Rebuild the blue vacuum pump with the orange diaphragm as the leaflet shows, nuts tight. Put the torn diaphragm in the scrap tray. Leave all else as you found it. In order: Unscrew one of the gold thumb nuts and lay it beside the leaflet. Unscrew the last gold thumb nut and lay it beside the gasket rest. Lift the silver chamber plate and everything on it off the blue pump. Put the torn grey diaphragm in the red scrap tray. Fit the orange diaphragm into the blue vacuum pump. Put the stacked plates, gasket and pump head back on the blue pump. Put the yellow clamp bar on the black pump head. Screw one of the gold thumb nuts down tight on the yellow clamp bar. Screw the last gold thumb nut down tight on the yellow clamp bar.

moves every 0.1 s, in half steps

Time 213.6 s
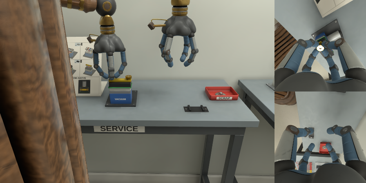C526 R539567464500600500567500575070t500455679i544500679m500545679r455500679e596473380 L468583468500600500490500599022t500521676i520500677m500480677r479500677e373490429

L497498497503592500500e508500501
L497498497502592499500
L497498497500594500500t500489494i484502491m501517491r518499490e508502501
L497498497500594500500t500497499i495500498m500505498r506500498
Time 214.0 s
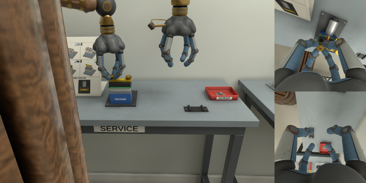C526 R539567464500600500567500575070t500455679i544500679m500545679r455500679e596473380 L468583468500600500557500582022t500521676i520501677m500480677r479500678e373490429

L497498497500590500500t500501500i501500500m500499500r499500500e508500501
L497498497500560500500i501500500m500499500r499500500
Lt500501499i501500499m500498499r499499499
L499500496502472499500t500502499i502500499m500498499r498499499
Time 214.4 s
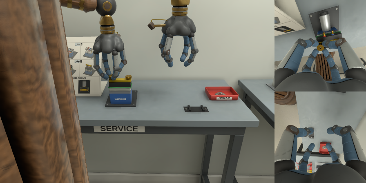C526 R539567464500600500567500575070t500455679i544500679m500545679r455500679e596473380 L468583468500600500587500549026t500523677i522500678m500478678r477501678e373490429

L497498497502428499500i503500500m500497500
L497496497500408500500t500502500r498500500e504502499
L499496498500404500500i503500501m500497501r497500501
L499496498500404500500t500502502i503500501m500497501r497500501e511500501
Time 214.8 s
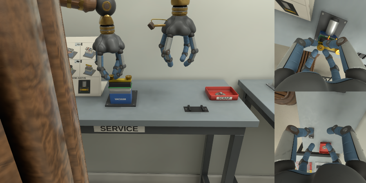C526 R539567464500600500567500575070t500455679i544500679m500545679r455500679e596473380 L468583468500600500542500591031t500526676i525500678m500475677r475500678e373490429

L500496497500404500500t500502502i503500501m500497501r497500501
L499494498500406500500t500502502i503500501m500497501e504502499
L497498497500406500500t500502501r498500501
L497496497500404500500e508502501
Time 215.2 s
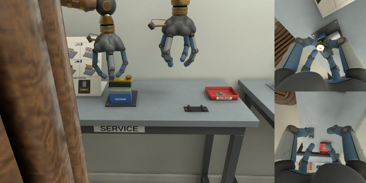C526 R539567464500600500567500575070t500455679i544500679m500545679r455500679e596472380 L468583468500600500470500596037t500528679i529500679m500472679r472500679e373490429

L497496497500406500500
L499496498500406500500e508500501
L497498497500406500500
L497496497500406500500e508502501
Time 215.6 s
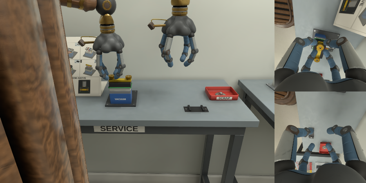C526 R539567464500600500567500575070t500455679i544500679m500545679r455500679e596473380 L468582468500600500419500559038t500529679i529500679m500471679r471500679e373490429

L497498497500404500500
L499498498500404500500e507504499
L497498497500406500500
L497496497502406499500e503502500
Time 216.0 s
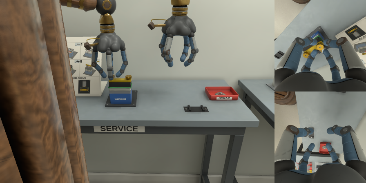C526 R539567464500600500567500575070t500455679i544500679m500545679r455500679e596472380 L468582468500600500402500481038t500529679i529500679m500471679r471500679e373490429

L497498497502406499500
L499496498500404500500e511502501
L499498498500404500500
L499498498500406500500e511504501
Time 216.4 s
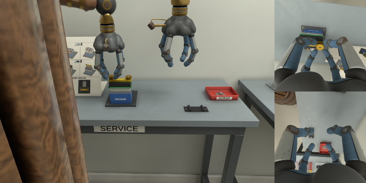C526 R539567464500600500567500575070t500455679i544500679m500545679r455500679e596472380 L468582468500600501440500420038t500529679i529500679m500471679r471500679e373490429

L497500497499406498500
L497498497502406499500e506502500
L497500497502406499500
L499498496500406500500e504502499
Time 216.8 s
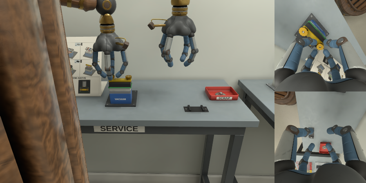C526 R539567464500600500567500575070t500455679i544500679m500545679r455500679e596472380 L468582468500600501507501400038t500529679i529500679m500471679r471500679e373490429

L497500497500404500500
L499498498500404500500t500494500i495500500m500504500r505500500e504502499
L497498497500406500500
L497498497502406499500t500494500i494500500m500505500r506500500e506504500
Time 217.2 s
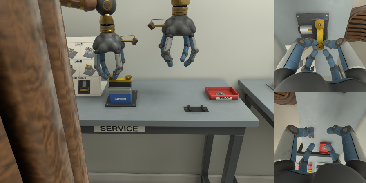C526 R539567464500600500567500575070t500455679i544500679m500545679r455500679e596473380 L468582468500600500566500425034t500526679i527500679m500473679r473500679e373490429

L499500496502406499500t500495500i494500500m500505500r506500500
L497498497500412500500m500505500e504504499
L496498498500444500500t500496498i494499497m500505498r506500497
L497498500t500489493i483498490m500514492r515500491
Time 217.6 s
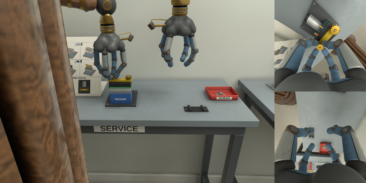C526 R539567464500600500567500575070t500455679i544500679m500545679r455500679e596473380 L468582467500600500598500481025t500522680i523501680m500477679r478500680e373490429

Lt500486491i479498487m500518489r519500488
Lt500488493i482498489m500515491r517500490
L497496497500508500500t500483490i475499484m501522486r524500485
L497496497500540500500t500481489i473499483m501524485r526500484
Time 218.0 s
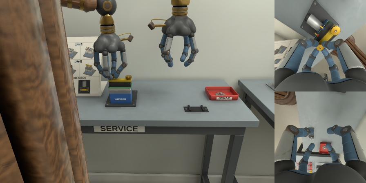C526 R539567464500600500567500575070t500455679i544500679m500545679r455500679e596473380 L468583467500600500598500482022t500520678i521501678m499479678r480500678e373491429

L496496498500576500500m501525485e508500501
L496496498502594499500
L497496497502596499500m501524485e506498500
L497494497500596500500
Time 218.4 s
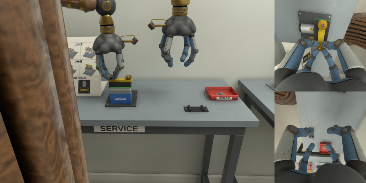C526 R539567464500600500567500575070t500455679i544500679m500545679r455500679e596472380 L468583467500600500568500427021t500520678i521501678m499479677r480500678e372490429

L499496498500594500500e511500501
L499496498500594500500
L499494498501596502500e511502501
L497496497500596500500
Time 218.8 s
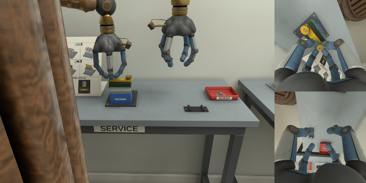C526 R539567464500600500567500575070t500455679i544500679m500545679r455500679e596473380 L468583468500600500502500400021t500520678i521501678m499479677r480500678e373490429

L497496497500596500500e508500501
L497496497500594500500
L499496498500594500500e511500501
L497494497500596500500
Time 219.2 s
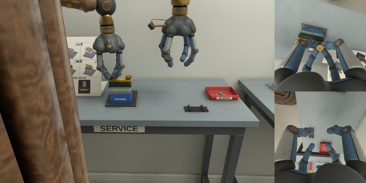C526 R539567464500600500567500575070t500455679i544500679m500545679r455500679e596473380 L468583468500600500435500424021t500520678i521500678m499479678r480500678e373490429

L499496496500596500500e511502501
L499496496500594500500
L499496496500594500500e511502501
L499496496500596500500
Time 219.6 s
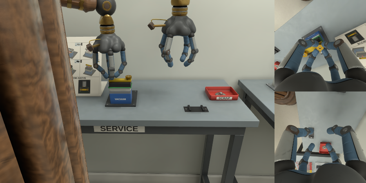C526 R539567465500600500567500575070t500455679i544500679m500545679r455500679e596473380 L468583468500600500401500487021t500520678i521500678m499479678r480500678e373490429

L499496496500596500500i472500483m503525485e504502499
L499496496500594500500
L499496496500594500500e504500499
L498496494500596500500
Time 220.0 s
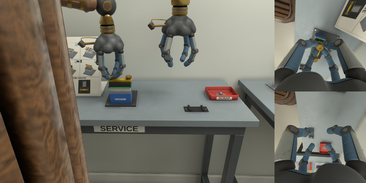C526 R539567465500600500567500575070t500455679i544500679m500545679r455500679e596473380 L468583468500600500412500548021t500520678i521500678m499479678r480500678e373490429

L498496494500596500500e504500499
L496496495500594500500
L496496495500594500500e508502501
L496496495500596500500
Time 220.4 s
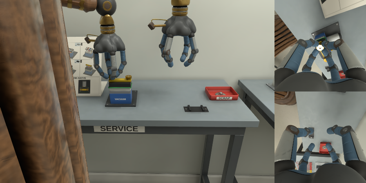C526 R539567464500600500567500575070t500455679i544500679m500545679r455500679e596473380 L468583468500600500476500597021t500520678i521500678m499479678r480500678e373490429

L496496495502596499500e503502500
L496496495500594500500
L496496495501594502500e511500501
L496496495500596500500t500490494i484500491m501514492r515500492
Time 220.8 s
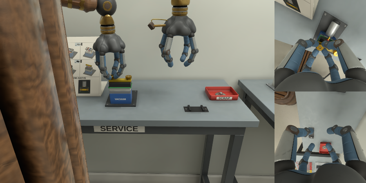C526 R539567464500600500567500575070t500455679i544500679m500545679r455500679e596472380 L468583468500600500546500589021t500520678i521501678m499479678r480500678e373490429

L496496495500596500500t500499499i498500499m500501499r502500499e508502501
L495496497500582500500t500501500i501500500m500499500r499500500
L496496498500546500500t500501500i501500500m500498500r499500500
L497496497500502500500t500501500i501500500m500498500r499499500
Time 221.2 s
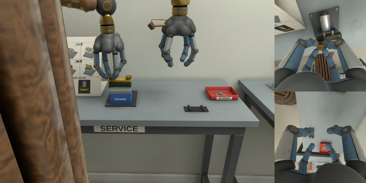C526 R539567464500600500567500575070t500455679i544500679m500545679r455500679e596472380 L468583468500600500587500550026t500523679i523501679m499477678r478501679e373490429

L497496497500454500500t500501499i502500499m500498500r498499499e508500501
L497496497502418499500t500505499i505499499m501495500r494499499
L497496497502406499500t500507500i505499500m501495501r494500500e503502500
L497498497500404500500t500505501
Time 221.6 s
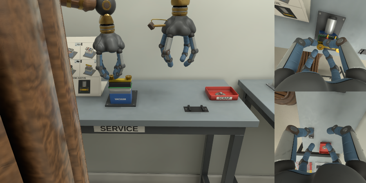C526 R539567464500600500567500575070t500455679i544500679m500545679r455500679e596473380 L468582467500600500551499586035t500528678i527500678m500473678r473500678e372490429

L499498498500404500500t500501501r498500501e511502501
L499498498500406500500
L499496498500406500500m500499500e511502501
L497496497500404500500
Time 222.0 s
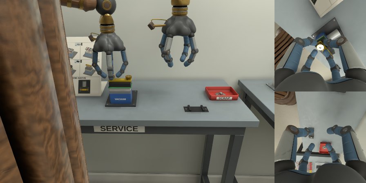C526 R539567464500600500567500575070t500455679i544500679m500545679r455500679e596473380 L468582468500600500481500598038t500529679i528500678m500471679r471500679e373490429

L497496497500406500500e504502499
L497498497500406500500
L497498497500406500500e511502501
L499500496500406500500
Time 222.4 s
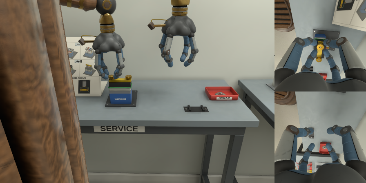C526 R539567464500600500567500575070t500455679i544500679m500545679r455500679e596473380 L468582468500600500426500568039t500529679i528500678m500471679r471500679e373489429

L499498498502406499500e506502500
L497498497502404499500
L497496497500404500500e504502499
L499498498499406498500
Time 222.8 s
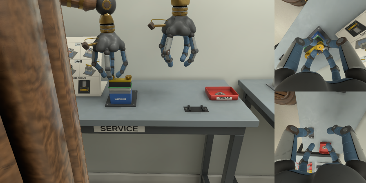C526 R539567464500600500567500575070t500455679i544500679m500545679r455500679e596473380 L468582467500600501400500492039t500529679i528500678m500471679r471500679e373489429

L499498498499406498500e508504501
L497500497500406500500
L497496497500406500500e508502501
L499496496500406500500
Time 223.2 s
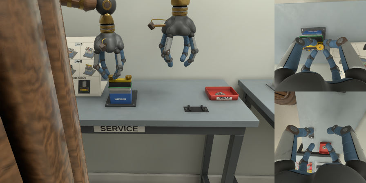C526 R539567464500600500567500575070t500455679i544500679m500545679r455500679e596473380 L468582468500600500431500428039t500529679i528500678m500471679r471500679e373490429

L497498497500406500500e504502499
L497500497502406499500
L499498498502404499500e506502500
L497500497500404500500
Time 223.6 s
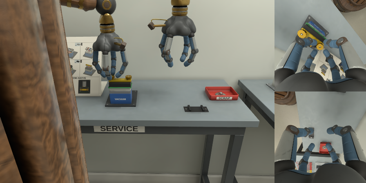C526 R539567464500600500567500575070t500455679i544500679m500545679r455500679e596473380 L468582467500600500496500400039t500529679i528500678m500471679r471500679e373489429

L499498498500406500500e511504501
L499498498500406500500t500498500i499500500m500501500r502500500
L497500497502406499500t500494500i496500500m500505500r505500500e506504500
L497500497502406499500r505500500
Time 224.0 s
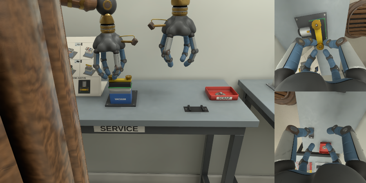C526 R539567464500600500567500575070t500455679i544500679m500545679r455500679e596473380 L468582468500600500564500423035t500526679i527500679m500472679r473500679e373490429

L497500497502406499500t500494500i496500500m500505500r506500500e508504501
L497500497499406498500t500496500i495500500m500505500r506500500
L497500497500424500500t500499499m500505500e504504499
L497500497500460500500t500496498i496500498m500504498r505500498
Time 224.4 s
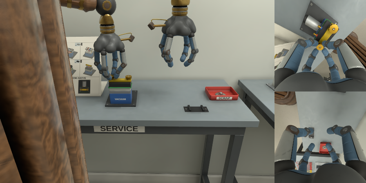C526 R539567464500600500567500575070t500455679i544500679m500545679r455500679e596473380 L468583467500600500596500474025t500522680i523500679m500477679r478500680e373490429

L499498498t500488494i486499492m500513492r514500492
Lt500482490i478499486m500521486r522500485
Lt500481489i475499485m500524485r525501484
L496496498502520499500t500480488i474500484m500525484r526501483
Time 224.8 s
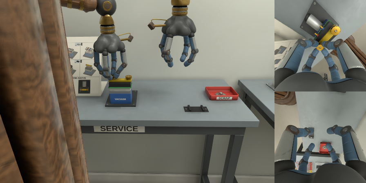C526 R539567464500600500567500575070t500455679i544500679m500545679r455500679e596473380 L468583467500600500599500484022t500520678i521500678m500479678r480500678e373490429

L496496498502556499500t500481489e503500500
L496496498501584502500
L499496498501596502500e514500501
L499496498500598500500
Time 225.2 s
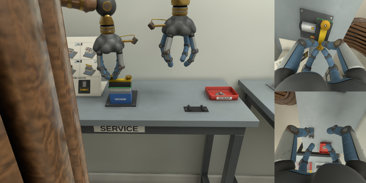C526 R539567464500600500567500575070t500455679i544500679m500545679r455500679e596473380 L468583467500600500575500434021t500520678i521500678m500479677r480500678e373490429

L499496498500596500500e504502499
L497496497500594500500
L497496497501594502500e511500501
L499496498500594500500
